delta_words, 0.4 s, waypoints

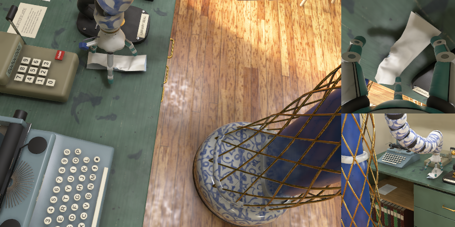R -94 850 583, 1 100 -7, 1 7 100, 142, tips 0 -82 146, 71 41 146, -71 41 146. Camera 1664, 11 90 42, 99 -12 0

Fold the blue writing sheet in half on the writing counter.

R down 19 away 1 tipaway 0t500500500i500500500m500500500
